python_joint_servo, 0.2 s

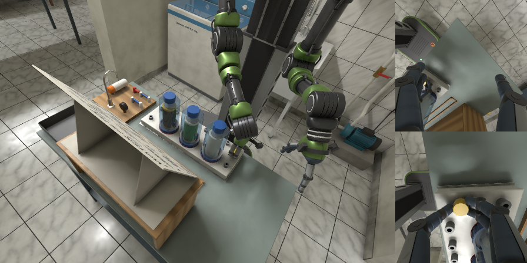R joints -49 30 44 27 -103 43, 363 178 58, 0 0 -100, 100 8 0, 20, tips 0 -21 145, 12 16 147, -12 15 146. L joints 24 -13 123 -10 -71 -164, 400 384 207, 0 0 -100, 77 64 0, 126, tips 0 75 145, 12 -73 147, -12 -73 147. Torso joints 783. Base. Camera 907 275 750, -57 -32 -76, -60 79 12
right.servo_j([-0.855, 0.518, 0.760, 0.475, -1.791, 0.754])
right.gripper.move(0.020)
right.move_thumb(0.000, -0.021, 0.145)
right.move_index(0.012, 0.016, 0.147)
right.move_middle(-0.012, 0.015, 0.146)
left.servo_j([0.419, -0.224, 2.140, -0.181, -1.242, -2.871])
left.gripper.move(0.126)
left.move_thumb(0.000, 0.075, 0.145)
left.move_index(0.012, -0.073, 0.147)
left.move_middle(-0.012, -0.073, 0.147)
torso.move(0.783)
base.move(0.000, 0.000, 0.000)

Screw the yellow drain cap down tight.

right.servo_j([-0.854, 0.517, 0.762, 0.478, -1.791, 0.755])
right.gripper.move(0.023)
right.move_thumb(0.000, -0.024, 0.145)
right.move_index(0.012, 0.018, 0.147)
right.move_middle(-0.012, 0.017, 0.146)
left.move_thumb(0.000, 0.074, 0.145)
